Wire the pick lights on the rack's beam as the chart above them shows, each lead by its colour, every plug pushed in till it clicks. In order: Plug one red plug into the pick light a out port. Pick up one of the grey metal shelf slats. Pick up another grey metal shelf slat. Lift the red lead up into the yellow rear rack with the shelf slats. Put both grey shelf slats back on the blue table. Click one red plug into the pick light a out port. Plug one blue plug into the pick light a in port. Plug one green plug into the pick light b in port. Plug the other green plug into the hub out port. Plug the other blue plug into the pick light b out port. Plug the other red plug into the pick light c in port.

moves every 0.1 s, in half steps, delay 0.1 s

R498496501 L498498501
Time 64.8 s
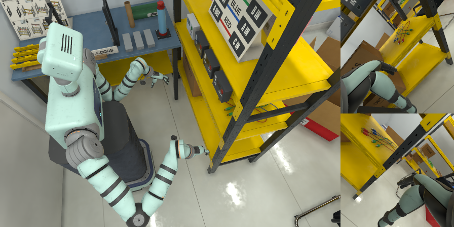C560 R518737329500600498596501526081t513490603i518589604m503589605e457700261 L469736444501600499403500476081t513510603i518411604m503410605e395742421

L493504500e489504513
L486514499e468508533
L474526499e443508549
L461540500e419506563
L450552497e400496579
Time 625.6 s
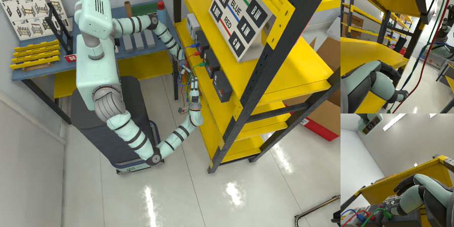C560 R517695415502487599503401487033t513517605i517562605m503562606e464724325 L508757463468538413407503535032t512482604i517438605m503438606e455684521

R497506499 L500504500
R499518498e504520500 L498518501e499530505
R500530500e507536496 L497532499e497546518
R501542502e509546495 L498544501499500503500e499554519
R500548500498500501500e507546496 L501548502e501558513
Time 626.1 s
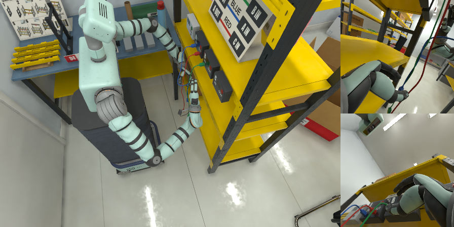C560 R517701415502487599503401487033t513517605i517562605m503562606e464728325 L508764463468538413407503535032t513482604i517438605m503438606e455690522

R497548499e504546495 L497546499e503556512
R497540499e507544496 L497538499e504548514
R497536499e510544497 L497536499e505546516
R497536499e510546497 L497538499e505546516
R500538500e510546497 L499538498e505546516
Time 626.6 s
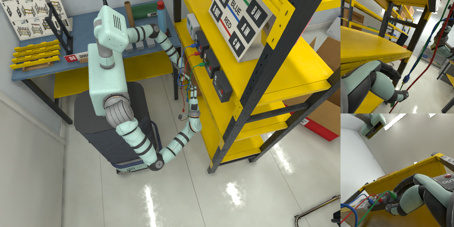C560 R517714415503488599503401488033t513517605i517562605m503562606e466741323 L508777463468538413406502535032t512482604i517438605m503438606e455704527

R500536500e510546497 L500536500e505546516
R497534499e509546495 L497534499e505546516
R497534499e509546495 L497532499e506544518
R497534499e510546494 L498534501e507546517
R497536499e510548494 L498534501e507546517
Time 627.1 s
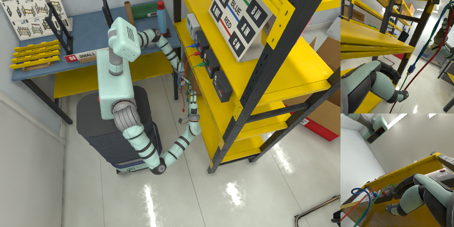C560 R517726415503488599503401488033t513517605i517562605m503562606e468754321 L508788463468538413406502535032t512482604i517438605m503438606e456717532

R497534499e510548494 L500534500e506548518
R495528499502500499500e512546493 L499528498e504546519
R495518499e515544494 L497518499499500498500e503536521
Re513530495 Le500524516
R496496498502500499500 L500496500
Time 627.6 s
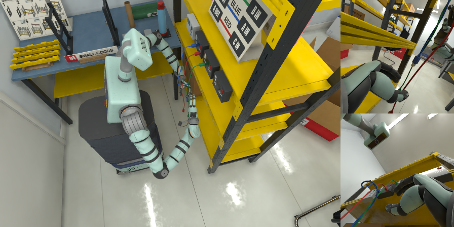C560 R517734415503488599503401488033t513517605i517562605m503562606e470766319 L508797463468538413406502535032t512482604i517438605m503438606e456728539

R495494499
hold
L497502499500500500500
hold
L500504500m501501499
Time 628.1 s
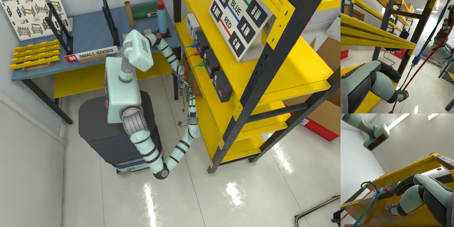C560 R517733415503487599503401487033t513517605i517562605m503562606e471768318 L508796463468538413406503535032t512482604i517438605m503438606e456729540

L502508499501498502500
L504516500503496505500
L509526499505496509500
L512536497504494511500
L514542496505492513500
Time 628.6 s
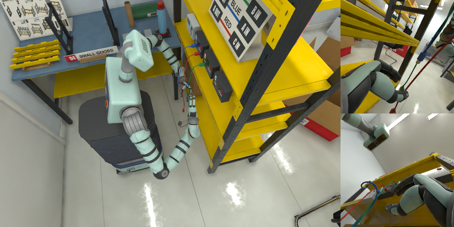C560 R517733415503487599503401487033t513517605i517562605m503562606e471768318 L510801463469538413406497533031t512482604i517438605m504439605e458731538

L514544496507492512500
L516540495507492512500
L515538494505492513500
L512536493506492515500
L512534493508492514500
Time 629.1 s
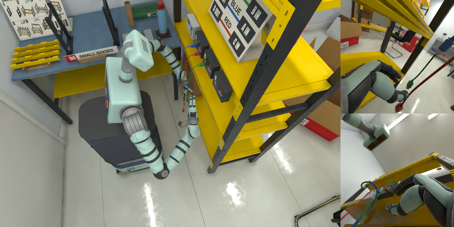C560 R517733415503487599503401487033t513517605i517562605m503562606e471768318 L515813462470538413405483525031t512482604i517438605m504439605e462737532

L510530494507492512500
L509524492507490512500
L508520493507490512500
L508516493505492513500
L507510492506492515500
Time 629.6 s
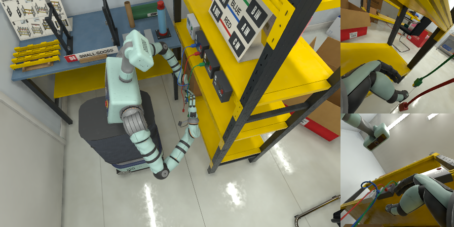C560 R517733415503487599503401487033t513517605i517562605m503562606e471768318 L517822461472540413406470516031t512482604i517438605m504439605e466739527

L506506490506494510500
L505502488502498503500
L504498486496504498500
L505498488495508491500
L505498488494510490500
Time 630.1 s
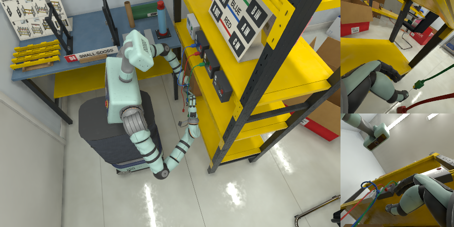C560 R517733415503487599503401487033t513517605i517562605m503562606e471768318 L519823458471539413407466515031t512482604i517438605m504439605e470740523

L504496486493512488500
L504496486493510488500
L503496485491510489500
L503496485491510489500
L503498482493512488500
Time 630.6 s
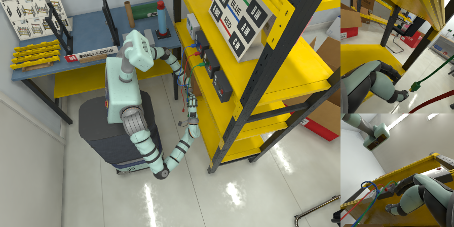C560 R517733415503487599503401487033t513517605i517562605m503562606e471768318 L521823453466536413407477527031t512482604i517438605m504439605e471744518

L501500481494514490500
L497504479493514492500
L496506477493512492500
L494506478493512492500
L493506481494510494500
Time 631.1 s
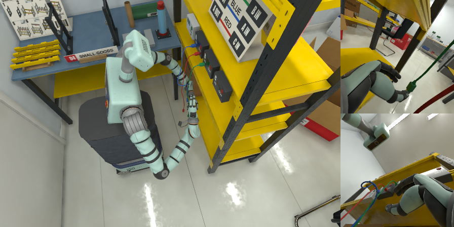C560 R517733415503487599503401487033t513517605i517562605m503562606e471768318 L521824447458534416409488540031t512482604i517438605m504439605e472750510

L494504485498506497500
L495500491499504498500
hold
L497496499
hold
hold
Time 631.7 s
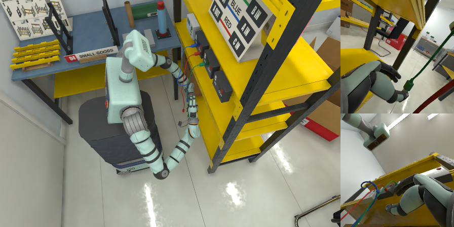C560 R517733415503487599503401487033t513517605i517562605m503562606e471768318 L520826445455533417411490545031t512482604i517438605m504439605e473753505

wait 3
L498496501
hold
hold
L495496496499500498500t500499500i501501500
L494496490t500497500i500503500m500501500
L491496484t500499500i500502500
L490494483t500496500i500503500
L489496481499500498500t500500501i500501500m500501500
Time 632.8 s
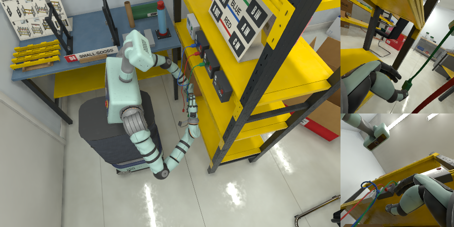C560 R517733415503487599503401487033t513517605i517562605m503562606e471768318 L520826443455533417411491545028t513481604i517440605m504440605e472753505

L492496482t500497500i500503499
L494496485t500501500i500499500m500501500
L494496490i500499500
Lt500501500
hold
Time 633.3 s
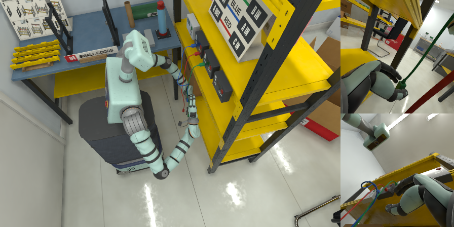C560 R517733415503487599503401487033t513517605i517562605m503562606e471768318 L518826438455533417411492545026t513480604i518442605m504441605e472754505

hold
Lt500495500i500504500m500504500
hold
Li500504500m500504500
Lt500496500i500505500m500504500
Lm499504500
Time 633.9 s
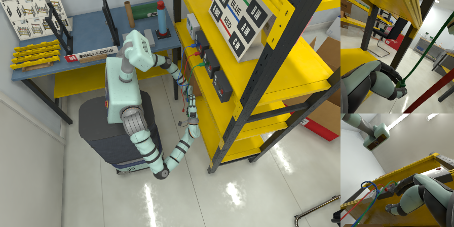C560 R517733415503487599503401487033t513517605i517562605m503562606e471768318 L518826438455533417411492545017t513475604i518446605m504445605e472754505

Lt500496500i500505500m499504500
Lt500496500i500505500m500504500
Lt500501500i500501500m500504500
Lt500496499i500503499m500501500
Lt501487496i500507497m500502499
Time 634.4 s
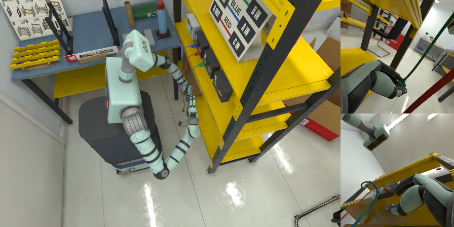C560 R517733415503487599503401487033t513517605i517562605m503562606e471768318 L518826438455533417411492545012t513474605i518450606m503450605e472754505

Lt502480493i499511496m500503498
Lt502480492i499511495m501505497
Lt502481493i499512495m501507497
Li500513495
L501496502
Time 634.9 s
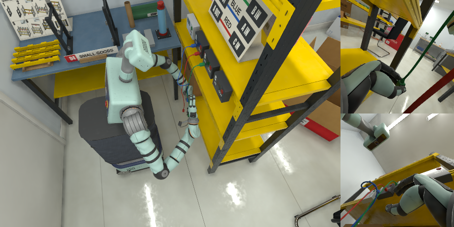C560 R517733415503487599503401487033t513517605i517562605m503562606e471768318 L518826438455533417411492545009t513471604i517450605m504450605e472754505

L504492507501498497500
L506488515
L511486523501498497500
L513486530502496496500
L511486531502496496500
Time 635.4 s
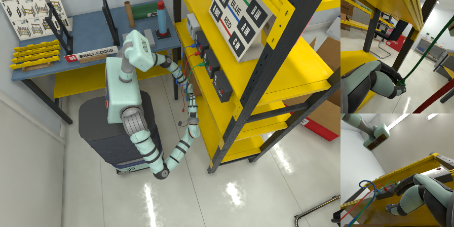C560 R517733415503487599503401487033t513517605i517562605m503562606e471768318 L521824442457534416410493543009t513472604i519451605m504450605e472752507

L510486533502496496500
L506488534502496496500
L500490532501496497500
L497492530501496497500
L493494532503496498500
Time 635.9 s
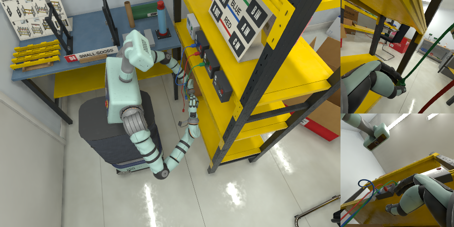C560 R517733415503487599503401487033t513517605i517562605m503562606e471768318 L523822451462537415408495539009t513472604i519451605m504450605e471749512

L486496531504498502500
L480498530505498504500
L477502527506498506500t503481493
L475500524506500506500
L474496520506500506500
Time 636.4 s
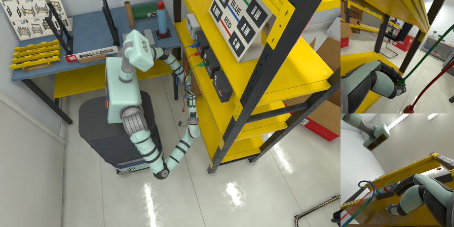C560 R517733415503487599503401487033t513517605i517562605m503562606e471768318 L519822460463540416407491537009t513472604i519451605m504450605e468746520

L475492517505498504500
L477486516504498502500
L477476511504498502500
L477470509502498503500
L479466508502500503500
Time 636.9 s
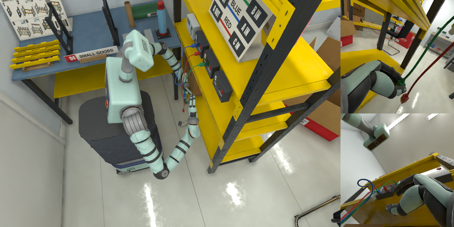C560 R517733415503487599503401487033t513517605i517562605m503562606e471768318 L512819464463543417407486534009t513472604i519451605m504450605e465741528

L480466505503500501500
L482470501503498501500
L488476500
L493484500
hold
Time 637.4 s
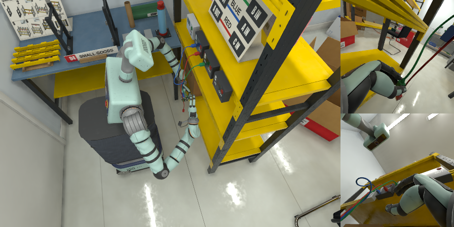C560 R517733415503487599503401487033t513517605i517562605m503562606e471768318 L508812465464544418407484532009t513472604i519451605m504450605e462733534

hold
hold
R497492499 L499490498t504481493
R497480499501500497500e505480501 L500480500e502484492
R495466499e502462503 L500466500e498470485
R495456499e497450506 L499454498e493460481
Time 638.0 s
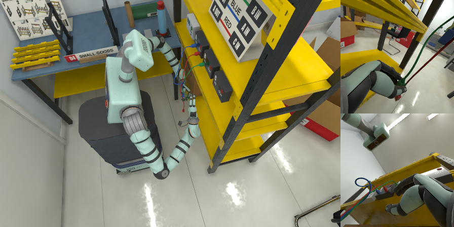C560 R517732415503487599502401487033t513517605i517562605m503562606e471766318 L508810465464544418407484533009t514472604i519451605m504450605e462731534

R495450499e499446505 L497448499502500499500e492456482
R497444499e500444504 L498444501e491452484
R500452500500500500500e500448507 L498452501e492458482
R500458500e498450508 L500460500e492464479
R498460501e495452507 L499460498e492466479
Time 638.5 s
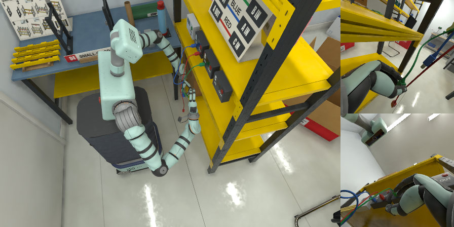C560 R516718415502486599501401486033t513517605i517562605m503562606e470752319 L508796465464544418407485533009t515472604i519450605m504450605e459718530

R497458499e495452507 L497458499e492464479
R497458499e495452507 L497458499e492466479
R500460500e497452506 L497460499e492468479
R500460500e497452506 L497460499t501481493e493466481
R498460501e497454506 L497460499e492468479
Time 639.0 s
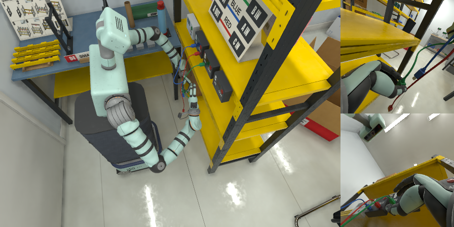C560 R516707415502486599501401486033t513517605i517562605m503562606e468738320 L508785465464544418407484533009t515472604i519450605m504451605e456707525

R498460501e497454506 L497460499e491468480
R498462501e497454506 L497460499e492470479
R500464500498500501500e497454506 L497462499e492472479
R500468500e495456507 L497468499e492480475
R499480498e496466509 L497482499e492490475
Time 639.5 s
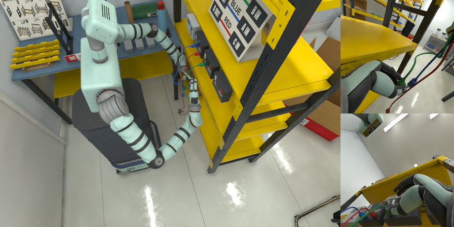C560 R516697415502487599502401487033t513517605i517562605m503562606e467725322 L508775465463544418407484533009t514472604i519450605m504450605e453698521

R500494500
L497498499501500502500
hold
hold
R496494500500500500500
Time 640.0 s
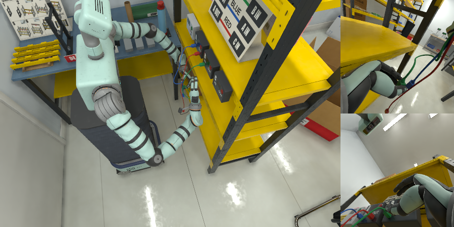C560 R517695415502487599502401487033t513517605i517562605m503562606e466721323 L508773465463544418407483533009t514472604i519450605m504450605e452696518

R495494499
L499492498499498498500
L501488497
L504482495500498500500
L507476492
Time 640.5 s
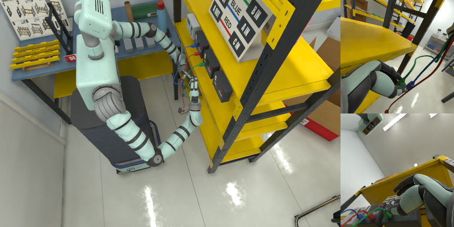C560 R517695415502487599502401487033t513517605i517562605m503562606e466721323 L508772465464544418407484532009t514472604i519450605m504450605e452696518

L506474490498496501500
L506474487500494500500
L508474486500496500500
L507476484500496500500
L507478484
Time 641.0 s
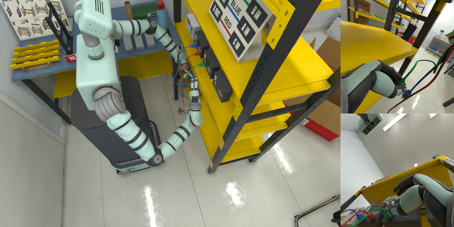C560 R517695415502487599502401487033t513517605i517562605m503562606e466721323 L511767462467544416406483529009t514472604i519450605m504450605e453691520

L508480482499498498500
L508482479
L508482479500498500500t500481493m500506497
L508484479500498500500
L509484476500498500500
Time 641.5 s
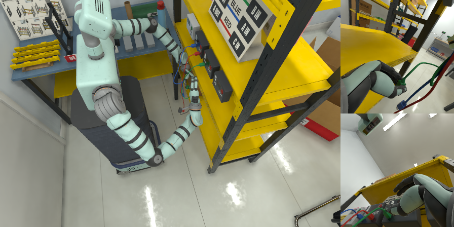C560 R517695415502487599502401487033t513517605i517562605m503562606e466721323 L514762457469544416405484526009t514472604i519451605m504450605e454689520

L507484477500498500500
L505486481
L504490486500498500500
L503494489
hold
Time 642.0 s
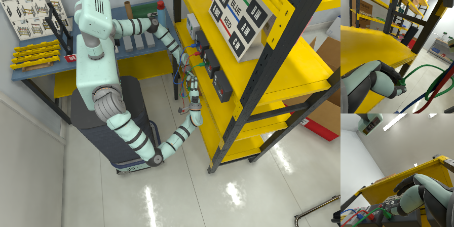C560 R517695415502487599502401487033t513517605i517562605m503562606e466721323 L516759451470544415405483525009t513472604i519451605m504450605e456687518

hold
hold
R498502501 L498500501
R500516500e503518501 L497514499e503522501
R500532500499500503500e506536499 L497534499498500501500e507538508
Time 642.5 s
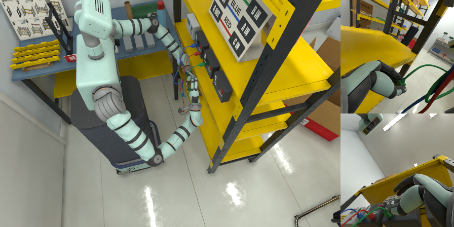C560 R517696415502487599502401487033t513517605i517562605m503562606e466721323 L517760450470544415405484525009t513472604i519451605m504450605e457688517

R501546502e507548496 L498548501e512548509
R501552502e506550499 L500550500e511550507
R497542499e506548499 L500542500e511544510
R495536499e507546496 L497536499e510540513
R495534499e509546495 L496534500e511540515
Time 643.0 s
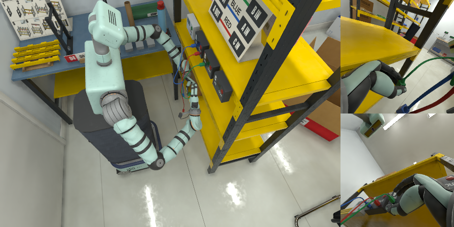C560 R517710415503487599504401487033t513517605i517562605m503562606e467733322 L517774450470543415405483525009t513472604i519451605m504450605e459700520

R497532499e510546497 L498532501e514538515
R497524499e511544496 L500522500e513530518
R496508500501500497500e510532494 L500506500e510516517
R496494500 L498494501501500497500
L497492499
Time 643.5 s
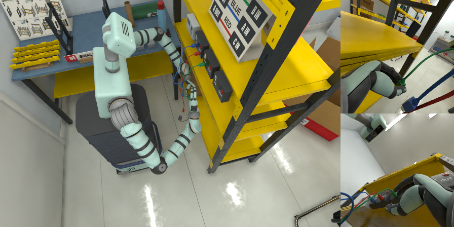C560 R517716415503488599503401487033t513517605i517562605m503562606e469745320 L517781450471543415404483524009t513472604i519451605m504450605e462709525

hold
Lt502481493i498512496
hold
L500504500498500501500
L498510501499498503500
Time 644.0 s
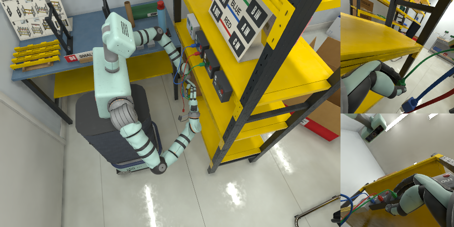C560 R517716415502487599502401487033t513517605i517562605m503562606e469745320 L517780450471544415404484525009t513472604i517450606m504450605e461708525

L497520499499494503500
L498528497498492504500
L498536497496490505500
L496540498496488505500
L495542496496488505500
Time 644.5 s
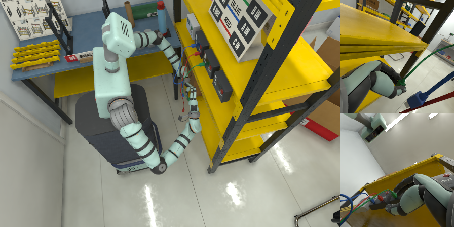C560 R517716415502487599502401487033t513517605i517562605m503562606e469745320 L517788450475540412404481519009t513471604i517450606m504450605e460715524

L496542493496488505500
R497498499 L497540490496488505500
L499538491495486507500
L501536490495486507500
L500532488496488505500
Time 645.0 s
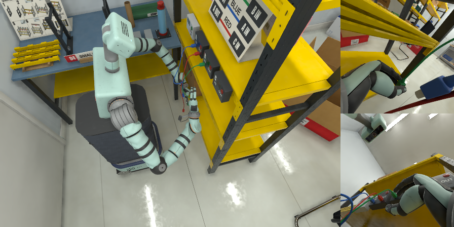C560 R517716415502487599502401487033t513517605i517562605m503562606e469745320 L516800448483535408404475508009t513471604i517450606m504450605e457727519

L498528489498490504500
L497528488499492503500
L497526483501498497500
L494526478506504490500
L491524473509508488500
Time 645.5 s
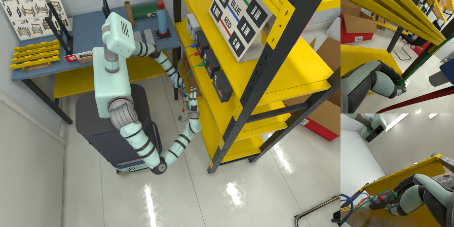C560 R517716415502487599502401487033t513517605i517562605m503562606e469745320 L516809444488533407403475504009t513471604i517450606m504450605e455735513

L485522470509508488500
L480518470507508489500
L478514474507510489500
L474508483506510490500
L470502492502508496500i500514495m500506498
